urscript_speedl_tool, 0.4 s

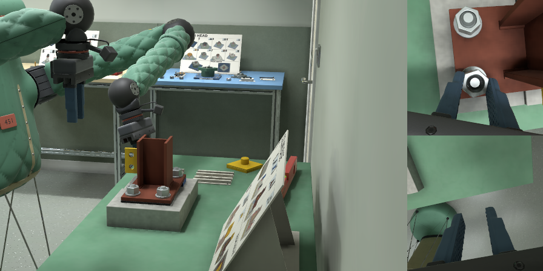R -263 267 1222, 0 100 0, -15 0 -99, 28. L -152 493 1637, 33 93 -17, -45 0 -89, 29. Camera 602, 0 24 97, 100 -2 0

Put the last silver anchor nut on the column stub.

speedl(in_tool([0.001, 0.001, 0.001, 0.00, 0.00, 0.00]), a=5) # right
rq_move(190) # right
speedl(in_tool([-0.003, 0.000, 0.004, -0.14, -0.01, 0.33]), a=5) # left
rq_move(255) # left
